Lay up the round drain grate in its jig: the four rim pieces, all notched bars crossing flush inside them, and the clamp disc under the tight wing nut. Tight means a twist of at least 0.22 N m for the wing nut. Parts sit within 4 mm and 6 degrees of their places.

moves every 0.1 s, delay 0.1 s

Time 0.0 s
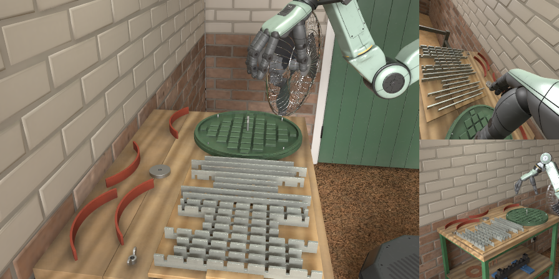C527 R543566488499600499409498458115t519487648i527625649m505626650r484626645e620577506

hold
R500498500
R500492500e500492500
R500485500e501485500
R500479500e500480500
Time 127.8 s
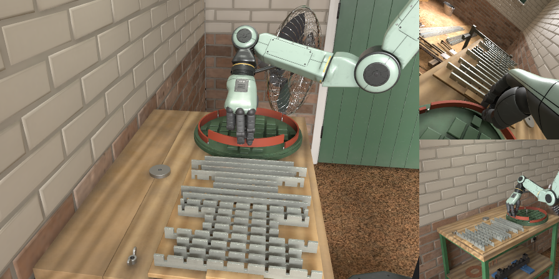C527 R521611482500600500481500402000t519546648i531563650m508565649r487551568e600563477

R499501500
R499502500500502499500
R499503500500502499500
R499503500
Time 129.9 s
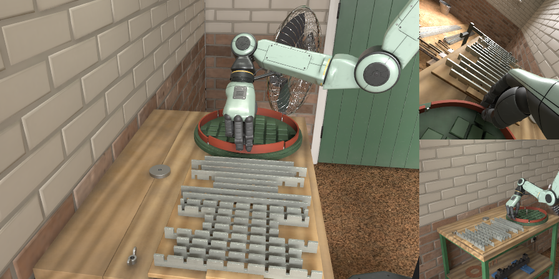C527 R521616482502600500478500402000t519547648i531563650m508565649r487551568e600563477

R500501501500500500500
R500501500
R500501500
R500501500
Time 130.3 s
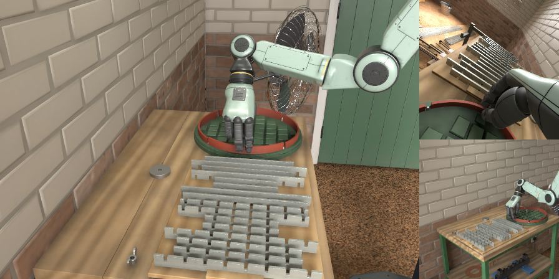C527 R521617482503600499479500402000t519547648i531563650m508565649r487551568e599563477

R500502500
R500502500
R500501500
R500500500
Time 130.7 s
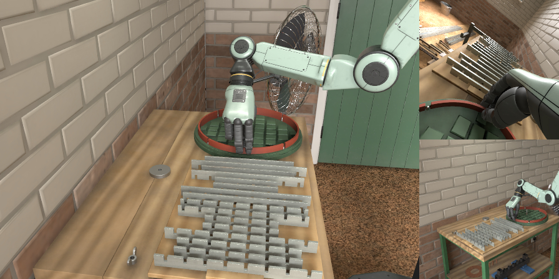C527 R521618482503600499479500402000t519547648i531563650m508565649r487551568e599563477

hold
R500501500
R501501500
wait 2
R500500500
R500500499
R500499499
hold
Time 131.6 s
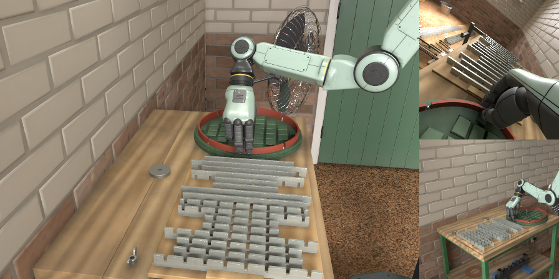C527 R521618482503600499479500402000t519547648i531563650m508565649r487551568e599563477

hold
R500500500t501509497i499496498m499496498
Rt500501500i500500501m500499500
Rt500499500i500501500m500501500
Ri500500499
Rt500499500i500503500m500501500
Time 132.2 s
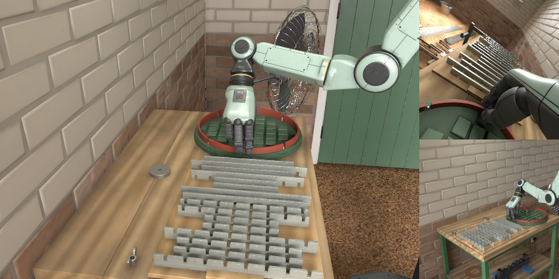C527 R521618482503600499479500402001t519545649i531564651m508566650r487551568e599563477

hold
R500500500t501497499i501509499m500505500r500500501
Rt501493499i501514497m500507500r500498505
Ri500509497r500499506
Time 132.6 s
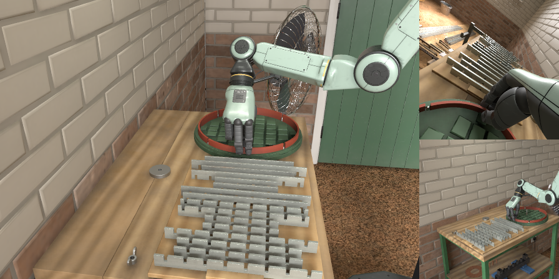C527 R521618482503600500478500402007t519542648i531567651m508569649r487551568e599563477

Rt500498500i499504500r500499507
Rr500499506
Rr500499505
Ri500499500r500499503
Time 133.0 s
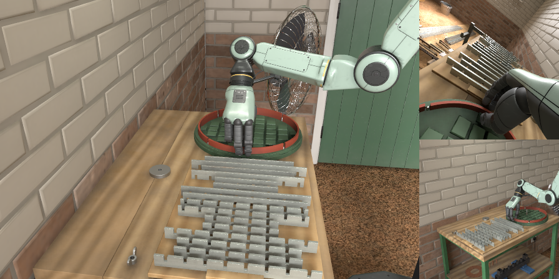C527 R521618482503600500479500402017t519538648i531574650m508573650r487549577e599563477

hold
hold
R500498500
R499495500i500501500m500501500
R499492499
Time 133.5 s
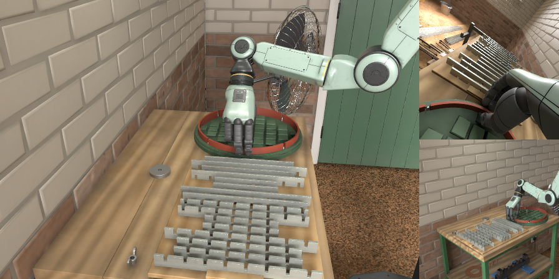C527 R521618482503600500479500402016t519538648i531573650m508573650r487548579e599563477

R500490499
R501487499
R501485499
R500486498500499501500
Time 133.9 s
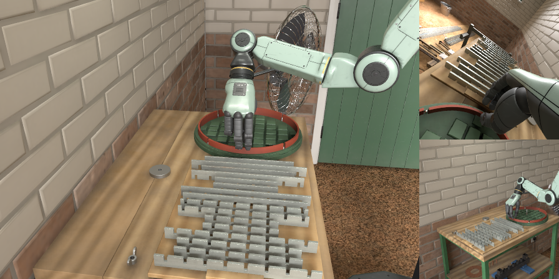C527 R521613481502600500478500402017t519538648i531574650m508574650r487548579e599563477

R500489498499499501500
R500491498499499501500
R500492498499499501500
R500494498
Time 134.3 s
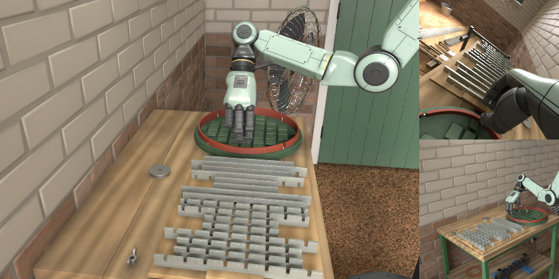C527 R521608480501600499480499402017t519538648i531574650m508574650r487548579e599563477

R500497499
hold
R500499500
hold
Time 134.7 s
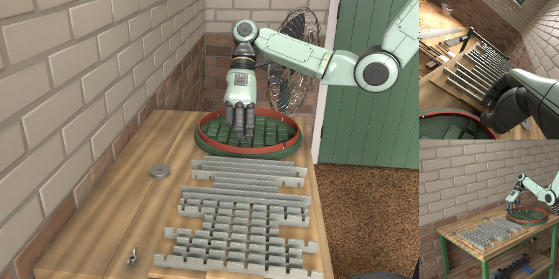C527 R521607480500600498480498402017t519538648i531574650m508574650r487548579e599563477

hold
R499500495i500499500
R499499488t500502500m500498500
R500498479500499500500t500500501m500499500
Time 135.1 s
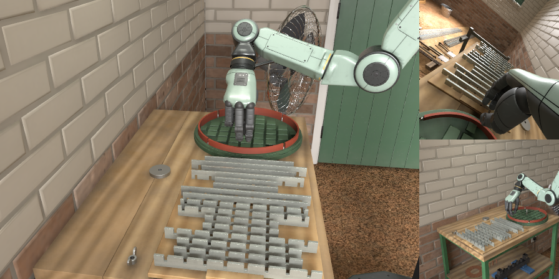C527 R520606479500600498480498402017t519538648i531574650m508574650r487548579e599563476

R500498471t500502500i500499500m500499500
R499498465t501508498i499496499m500496499r500500498
R499498460t500502500i500498500m500498500r500500501
R499498457t500502500m500499500r500500501
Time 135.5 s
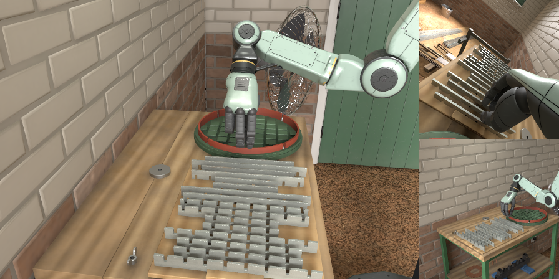C527 R520605465501600499481499402009t520544648i530571649m508571649r487548578e601564471

R498499456t499497501
R496499456
R494498456499499501500
R494499455
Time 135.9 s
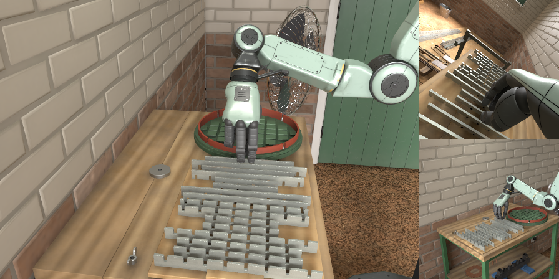C527 R519605448501600499481499402011t519542649i531571650m508571649r487548580e602566465

R495500456
R495499457
R494498457
R493499457
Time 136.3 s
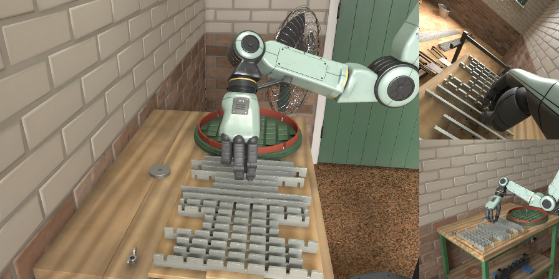C527 R516604426500600499482499402011t519541649i531571650m508571649r487548580e601565459

R492500457
R493501456
R494501456
R495501456
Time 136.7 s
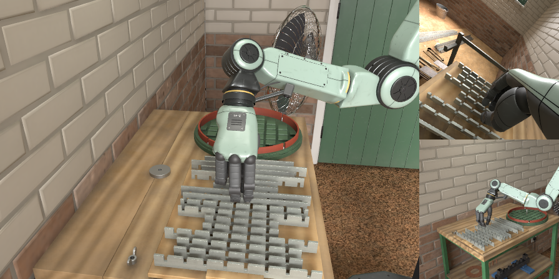C527 R513605409500600499482499402011t519541649i531571650m508571649r487548580e597563452

R494502457
R493503458
R493505458
R493507462
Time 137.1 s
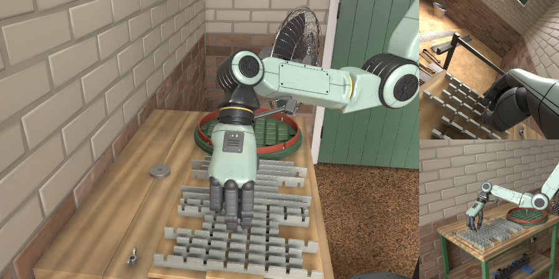C527 R510606390500600499482499402011t519541649i531571650m508571649r487548580e592560445

R494510470
R496513481
R498515491
R500513497
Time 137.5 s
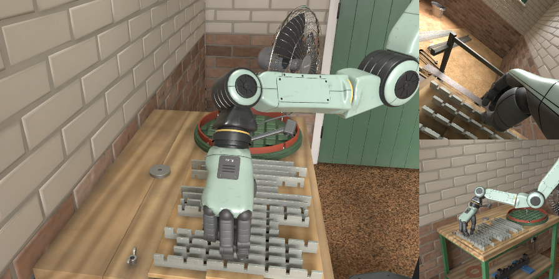C527 R508611376500600499482499402011t519541649i531571650m508571649r487548580e588557438

R501510499
hold
hold
hold
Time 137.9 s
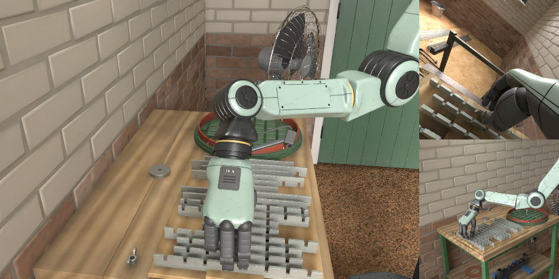C527 R508614375500600498482498402011t519541649i531571650m508571649r487548580e589557438

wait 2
R500501500
R499502499
R499502498
R499502498
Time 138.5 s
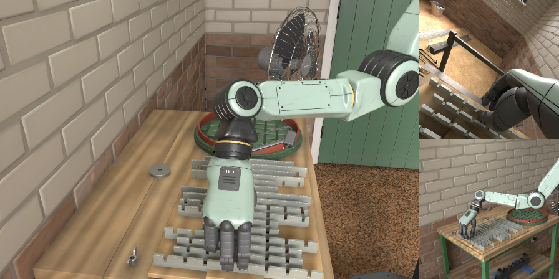C527 R508615375500600498482498402011t519541649i531571650m508571649r487548580e588557438

R500503499
R500504499
R500504499
R499503499
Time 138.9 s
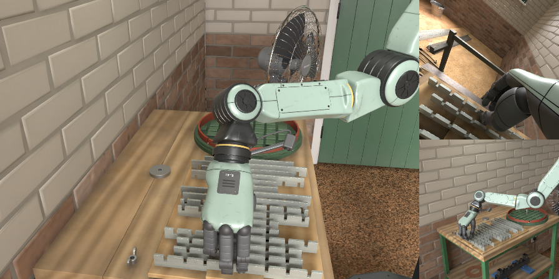C527 R508616374500600498482498402011t519541649i531571650m508571649r487548580e588556438

R500504499
R501504500
R501503500
R500502500
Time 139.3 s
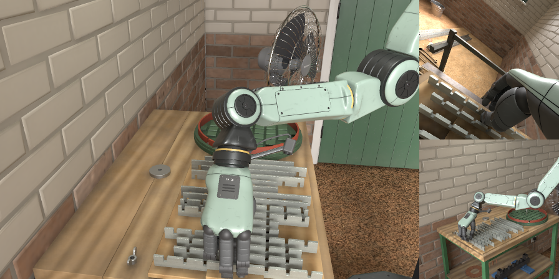C527 R508618374500600498482498402011t519541649i531571650m508571649r487548580e588556437

R500502500
R500502500
hold
R500501500
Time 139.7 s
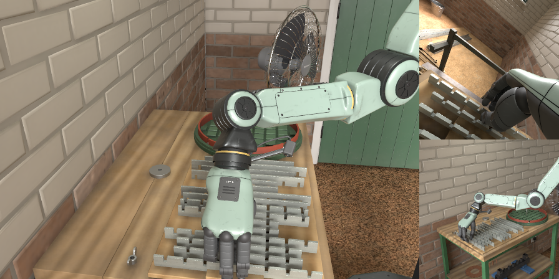C527 R508619374500600498482498402011t519541649i531571650m508571649r487548580e588556437

hold
hold
hold
Rt500503500i500497500m500498500
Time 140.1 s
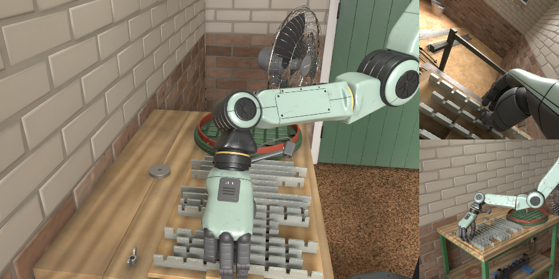C527 R508619374500600498482498402011t519541649i531571650m508571649r487548580e588556437

R500499501t500504499i500499500m500499500r500500499
R500499502t501510497i499496498m500496498r500500497
R500500502t502515495i499494498m500494497r500500496
Rt502516495i499493498m499493497r500500496
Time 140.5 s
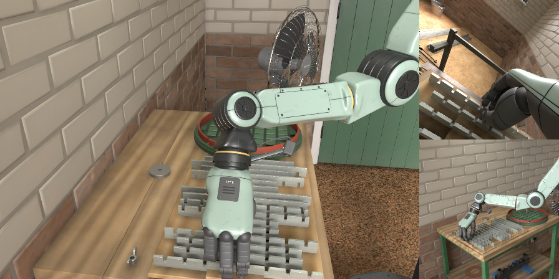C527 R508619374500600498482498402007t519543648i531569650m508570649r487548579e588556438

Rr500500497
Rm499493497r500500497
R500500500i499493497m500492497r500500497
Rt501514495r500501497
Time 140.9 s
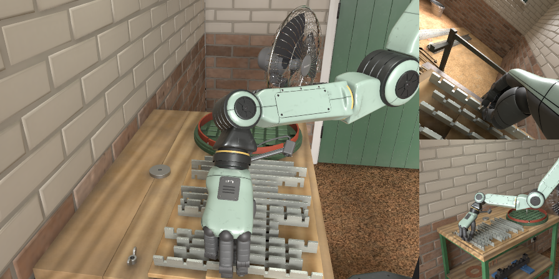C527 R508619375500600498482498402000t520548647i530567649m508568649r487548574e588556438

Rr500501497
hold
Rr500501497
hold
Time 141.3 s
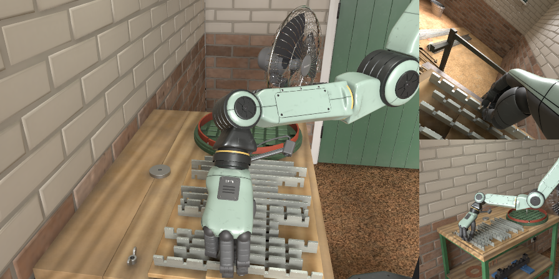C527 R508619375500600498482498402000t520548647i530567649m508567649r487549570e588557438

R500500501
R500500502r500502499
hold
R500500501
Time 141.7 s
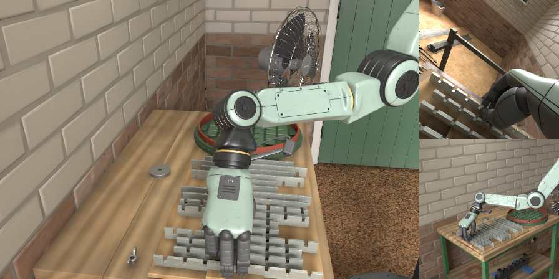C527 R508619375500600498482498402000t520548647i530567649m508567649r487550568e588557438

R500499500
R500498500
R500496500
R500494500
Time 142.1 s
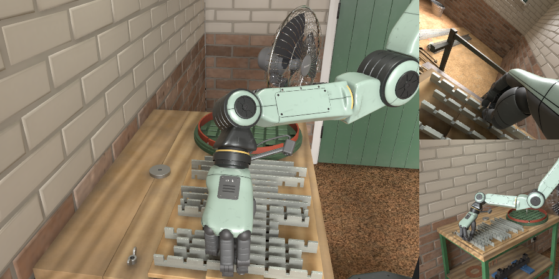C527 R508619375500600498482498402000t520548647i530567649m508567649r487552567e588557438

R500493500
R501491499
R501488499
R501488499
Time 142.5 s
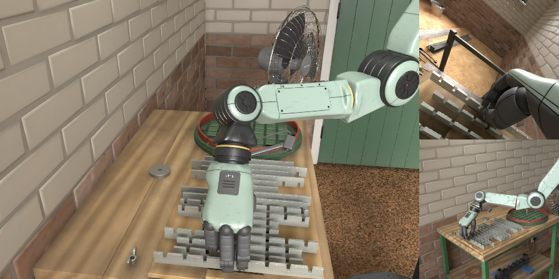C527 R508616375500600498482498402000t520548647i530567649m508567649r487552567e589557438

R500489500
R500490500
R499491500
R499494500
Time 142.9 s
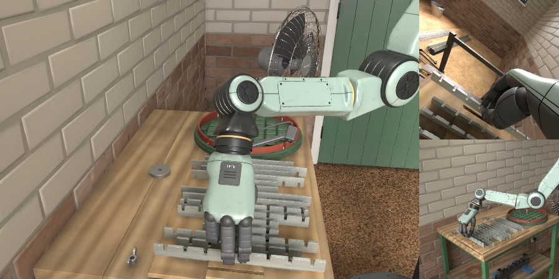C527 R508612375500600498482498402000t520548647i530567649m508567649r487552567e589557438

R500497501500500499500
hold
hold
hold
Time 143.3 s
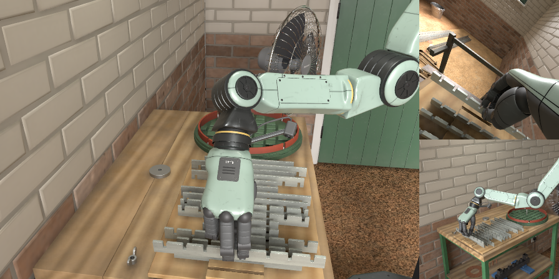C527 R508610375501600498482498402000t520548647i530567649m508567649r487552567e588557438

hold
R500500500499499501500
R500502501
R501503502498499501500
R501504502497499501500
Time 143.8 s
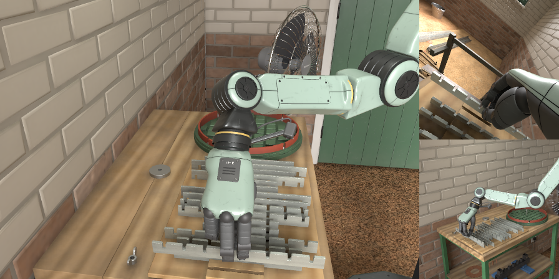C527 R508611375500600497483497402000t520548647i530567649m508567649r487552567e588557438

R501505501497500502500
R500505501
R500505501499500501500
R500504501
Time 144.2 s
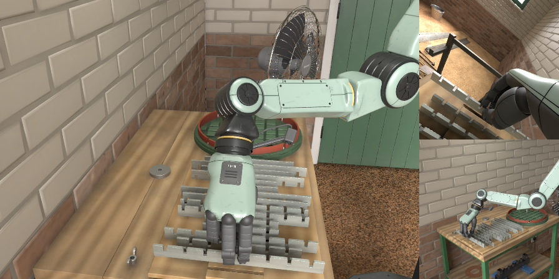C527 R508613375498600494483493402000t520548647i530567649m508567649r487552567e590558440

R500504500
R500503500
R500502500
hold
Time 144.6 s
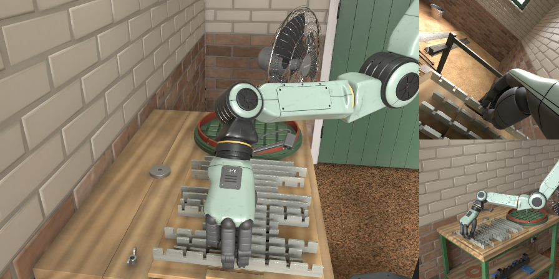C527 R508615375497600493484493402000t520548647i530567649m508567649r487552567e590558440

R500500501
hold
hold
hold
